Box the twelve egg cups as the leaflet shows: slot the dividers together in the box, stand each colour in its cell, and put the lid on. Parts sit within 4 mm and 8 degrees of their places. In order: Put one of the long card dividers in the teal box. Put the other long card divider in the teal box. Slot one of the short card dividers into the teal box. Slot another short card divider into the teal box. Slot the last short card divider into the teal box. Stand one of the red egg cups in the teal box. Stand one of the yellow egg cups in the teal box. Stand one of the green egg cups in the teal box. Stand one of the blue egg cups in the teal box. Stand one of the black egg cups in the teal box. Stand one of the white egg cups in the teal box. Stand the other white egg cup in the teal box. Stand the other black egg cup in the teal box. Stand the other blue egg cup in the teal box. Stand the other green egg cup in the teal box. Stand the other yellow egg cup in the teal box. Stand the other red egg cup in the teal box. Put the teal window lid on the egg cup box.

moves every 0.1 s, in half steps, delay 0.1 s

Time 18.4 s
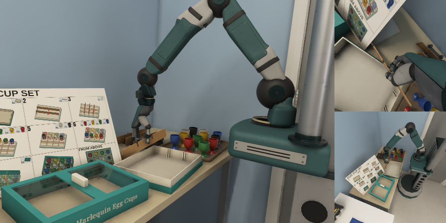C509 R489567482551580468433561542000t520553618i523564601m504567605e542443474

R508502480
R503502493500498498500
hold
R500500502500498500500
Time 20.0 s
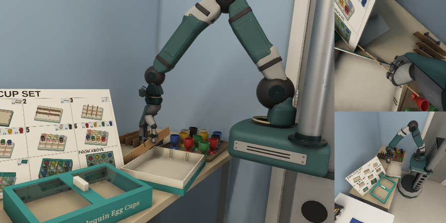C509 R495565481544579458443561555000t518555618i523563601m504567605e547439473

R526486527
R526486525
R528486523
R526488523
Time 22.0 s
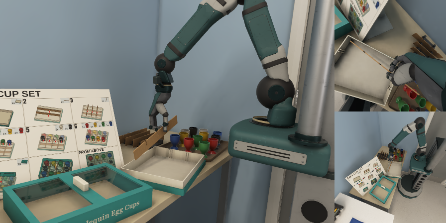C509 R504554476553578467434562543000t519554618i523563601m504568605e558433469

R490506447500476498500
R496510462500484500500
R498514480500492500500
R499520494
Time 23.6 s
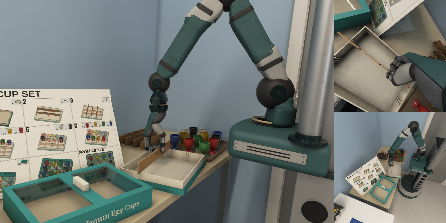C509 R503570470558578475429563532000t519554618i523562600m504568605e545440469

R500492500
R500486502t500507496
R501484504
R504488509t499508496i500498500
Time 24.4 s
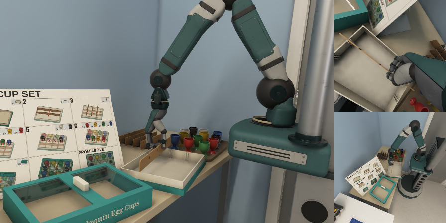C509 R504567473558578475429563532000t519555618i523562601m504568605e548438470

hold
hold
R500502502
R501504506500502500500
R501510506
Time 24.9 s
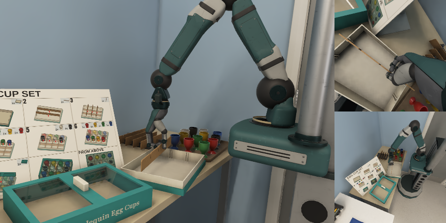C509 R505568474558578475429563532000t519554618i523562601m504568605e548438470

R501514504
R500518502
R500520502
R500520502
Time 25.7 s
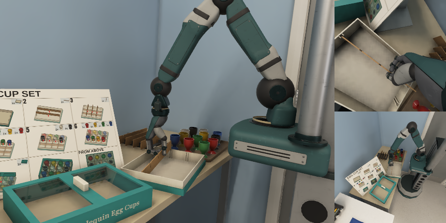C509 R505574475558578475429563532000t518554618i523561600m504567604e543441472

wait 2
Rt502508496
hold
R502502498t503508496
R502498498500502498500
R501500494
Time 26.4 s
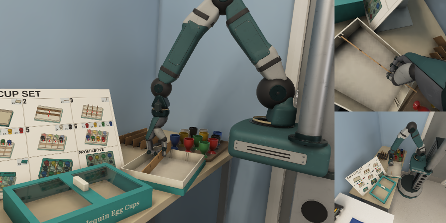C509 R505575475557578475429563532000t518554618i523560599m504567604e543441472

R500502492m500499500
R501504494
R503508495
R503510497t502508496
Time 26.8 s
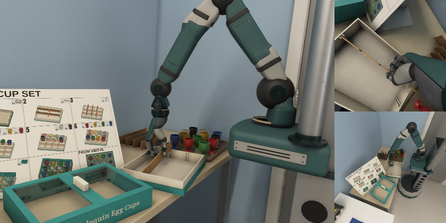C509 R505575474558578474430563533000t518554618i523561600m504568605e543442471

R502512498t501508496
Rm500499500
R500502500
hold
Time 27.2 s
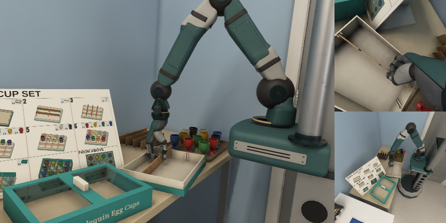C509 R505577473558577474430563533000t518554619i523561600m504568605e541442471

hold
R500506500
R502512502
R501514504
R501514504
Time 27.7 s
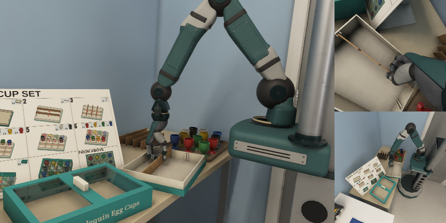C509 R505579474558577474430563533000t518554619i523561600m504568605e540444472

R500510500
R500506500
hold
hold
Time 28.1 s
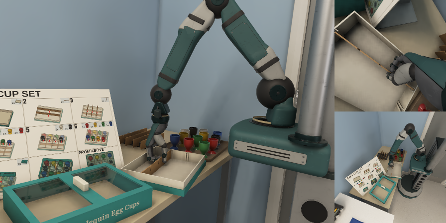C509 R505580474558578474430563533000t518554619i523560599m504567605e539444472

Rt498489505i500499500
Rt498486505
Rt498486505
Rt498488503i500501500m500501500
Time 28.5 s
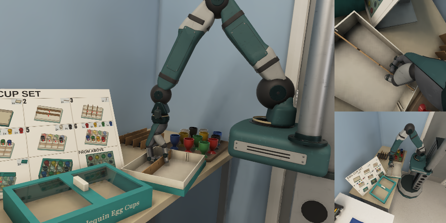C509 R505581474558578474430563533004t516545623i523559599m504567605e539444472

Rt499496501
Rt500501500
hold
hold
hold
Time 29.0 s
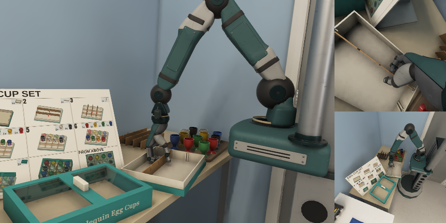C509 R505581474558577474430563533009t516540624i523561599m504568605e539444472

R500492500t500501500
R500480500
R500462500
R498450498
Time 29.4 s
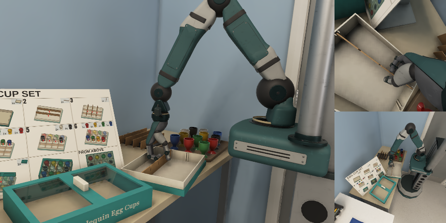C509 R505578474558578474430563533008t516541624i523561599m504568605e540443472

R492446493500502500500
R486452485500504500500
R471468461500508500500
R457484438502512500500
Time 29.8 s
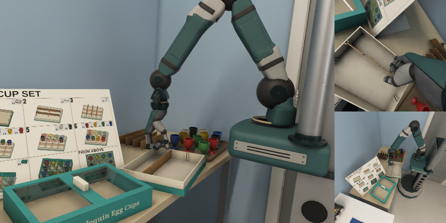C509 R503567471557578473430563535008t516541624i523561599m504568605e548438469

R448490421502516502500
R446490416500520502500
R444494416500522502500
R438500422500524502500
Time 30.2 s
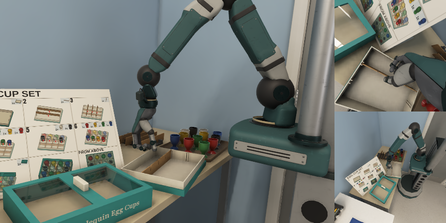C509 R490565452551579466436562545008t516541624i523561599m504568605e544440460

R433502429500524502500
R431500438500524502500
R429500448501526504500
R429500456501526504500
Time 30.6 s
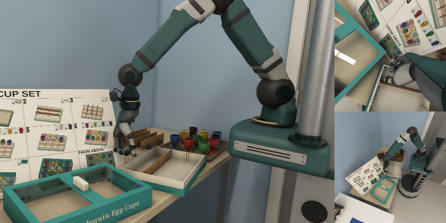C509 R477565439545579459443561555008t516541624i523561599m504568605e538445456

R439500466500522502500
R452500476500518502500
R467500489500512502500
R480500502500506502500
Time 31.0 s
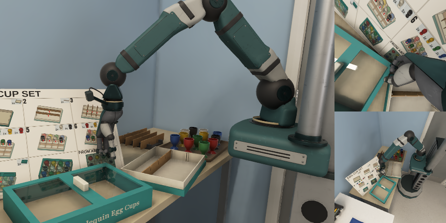C509 R464565432537580452452560564008t516541624i523561599m504568605e530451452

R487500513
R488502519
R488500521500498500500
R491500523500496500500
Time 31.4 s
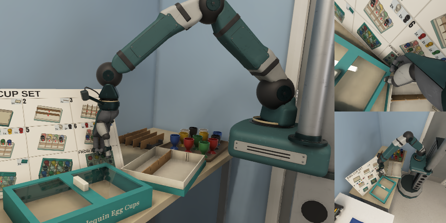C509 R461565435537580452452560564008t516541624i523561599m504568605e529453453

R493498526500494500500
R496498528500494500500
R495500526500492500500
R495502526500492500500
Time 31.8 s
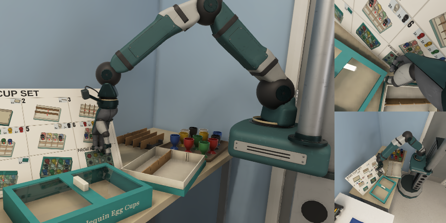C509 R460565440538580453450560562008t516541624i523561599m504568605e528453455

R495502526500494500500
R497502523500492500500
R497500523500492500500
R495500526500492500500
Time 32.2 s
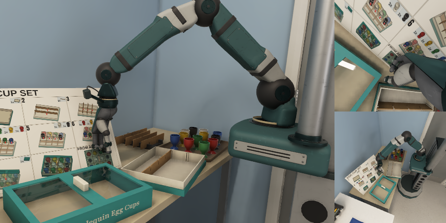C509 R459565446541580456446560558008t516541624i523561599m504568605e527454458

R493500526500492500500
R493500526500492500500
R495500524500494500500
R497500521500494500500
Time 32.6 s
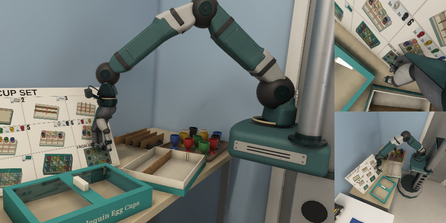C509 R458565451544580458443560555008t516541624i523561599m504568605e527455460

R498500517500494500500
R501500512
hold
R500498502
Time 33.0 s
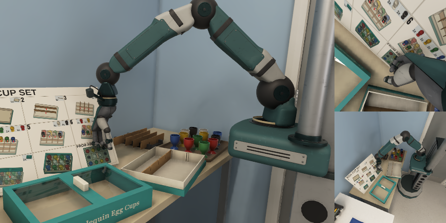C509 R458565454545580460441560554008t516541624i523561599m504568605e526455462

hold
hold
R499500504500498500500
R498500509
R495502515500496500500
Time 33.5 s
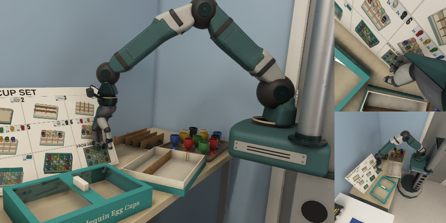C509 R458565455545580460440560553008t516541624i523561599m504568605e526455462

R492502520500494500500
R489502525500492500500
R490502527500492500500
R492500526500494500500
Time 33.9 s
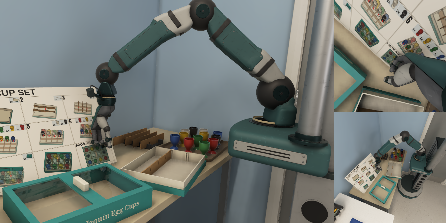C509 R456565458547580462438560551008t516541624i523561599m504568605e525456464

R492500526500494500500
R493500526500492500500
R493498524500492500500
R494498518
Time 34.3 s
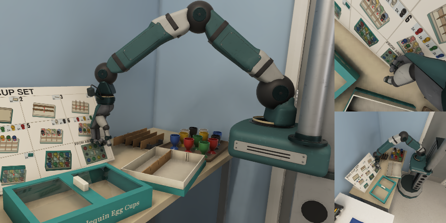C509 R454565465549580465435560547008t516541624i523561599m504568605e524458467

R496500511500496500500
hold
hold
hold
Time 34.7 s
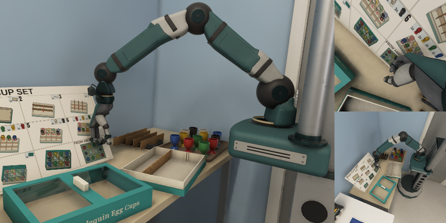C509 R454565467550580466434560545008t516541624i523561599m504568605e523459468

R504496499
R507492496
R515490493
R521488491500498500500
R524488499
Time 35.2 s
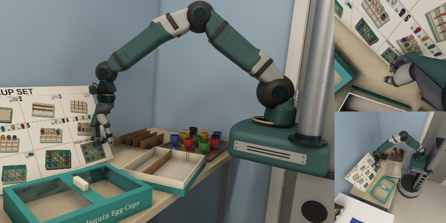C509 R456564466550580466434560545008t516541624i523561599m504568605e526456467

R527492510500498500500
R534498535500496500500
R539502557500494500500
R544504570
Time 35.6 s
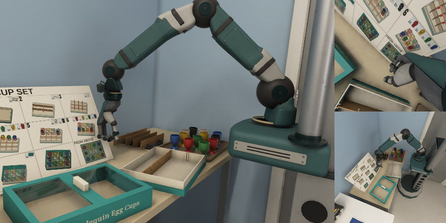C509 R462562471550580467433560543008t516541624i523561599m504568605e530452470

R548508575500496500500
R549506581500494500500
R547506584
R546504586500496498500
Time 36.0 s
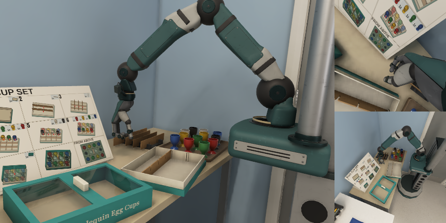C509 R473564487551580469431560541008t516541624i523561599m504568605e535449478

R543504591
R530506598500498500500
R513508604500496500500
R489506599
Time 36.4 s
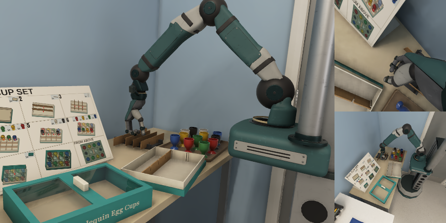C509 R480565505552580470431560540008t516541624i523561599m504568605e537449485

R473506592500498500500
R468506587
R470506589500496502500
R472506588
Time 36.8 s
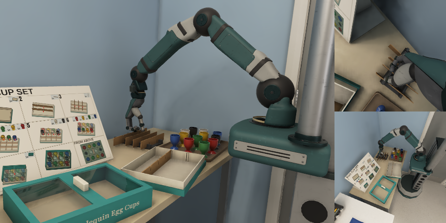C509 R476566525553580470431561539008t516541624i523561599m504568605e533458495

R474506586500496500500
R475506581500494500500
R476506575
R482506555500496502500
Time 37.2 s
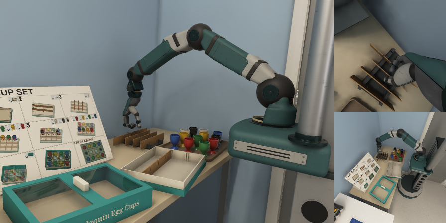C509 R470567544554579472429561536008t516541624i523561599m504568605e529470505

R491504535
R498502517
hold
hold
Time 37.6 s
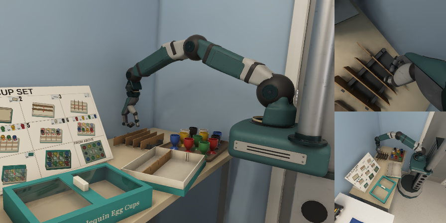C509 R468568553554580473428560535008t516541624i523561599m504568605e528478509

hold
R498514498
R497530497500498500500
R498538498
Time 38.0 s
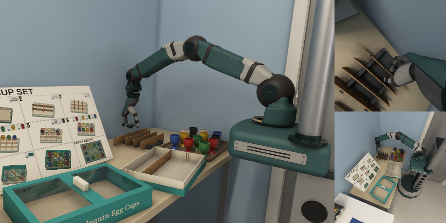C509 R467571553554580474428560535008t516541624i523561599m504568605e527480509

R500536502
R501532504
R500528502
R504520499
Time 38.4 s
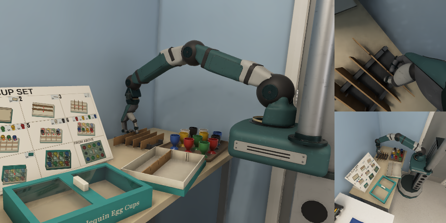C509 R467578553554580474428560534008t516541624i523561599m504568605e526484510

R506510499
R506502499
hold
hold
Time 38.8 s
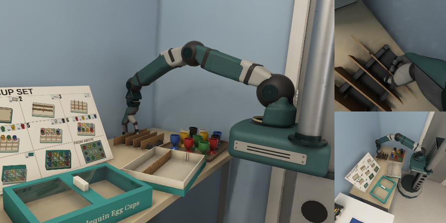C509 R468580553554580474428560535008t516541624i523561599m504568605e526483510

hold
Rt502514495
hold
Rt502512495
Rt502507496
Rt502506496i500499500
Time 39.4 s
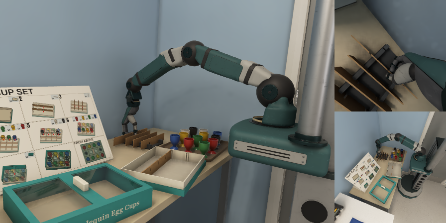C509 R468580553554580474428560535000t518553620i523561599m504568605e526483510

Rt502507495
Rt502509494
Rt503511493
Rt503512492
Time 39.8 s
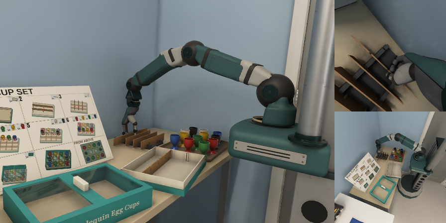C509 R468580553554580474428560535000t518554618i523561599m504568605e526483510

hold
hold
hold
Ri500499501
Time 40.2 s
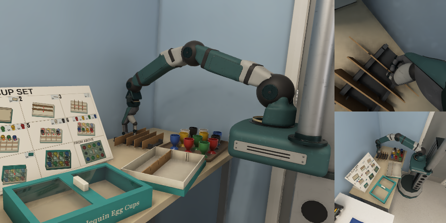C509 R468580553554580474428560535000t519556617i524562598m504568605e526484510

R498496500
R498490500
R498478500
R500464502
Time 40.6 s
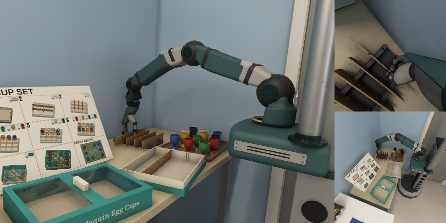C509 R468578553554580474428560535000t519556617i524562598m504568605e526483510

R500454502i500499500
R502452500
R507460486
R515468468
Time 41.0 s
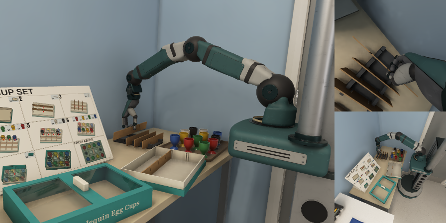C509 R468569553554580474428560535000t520557616i524562598m504569605e528476509

R527478447t501508495
R539484426t500507496
R544486414
R546484414t499506496
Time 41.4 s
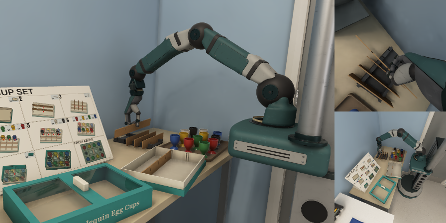C509 R474565542554580474428560535000t520557616i524562598m504569605e532465503

R545482416500498498500
R546482420500496498500t499506497
R546484420500496498500
R543486419500496498500
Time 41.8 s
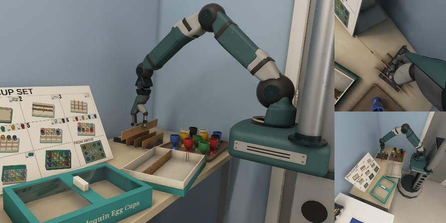C509 R484562524554580475427560533000t519557616i524562598m504569605e539451493

R545488416500496498500
R550488411500494498500
R555492406500494498500
R558504403
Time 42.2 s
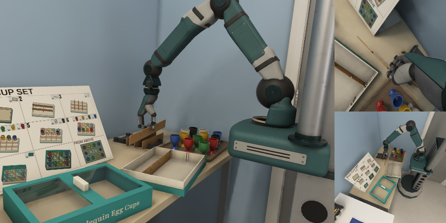C509 R495559503556580477426560530000t519557617i524562598m504569605e549439480

R557514405500498498500
R552522411
R547526416
R545526418500498498500
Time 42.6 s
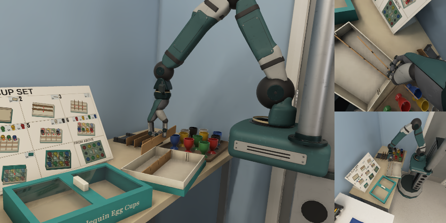C509 R506561485556580478426560529000t519557617i524562598m504569605e554436473

R546524420500496498500
R543520425500494500500
R536516439500494500500
R523512458500496500500
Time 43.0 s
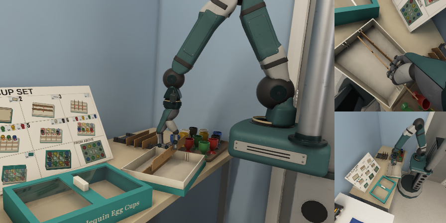C509 R517567466558579480425561526000t519557617i524562598m504569605e557434465

R511508477
R505504493500498500500
hold
hold
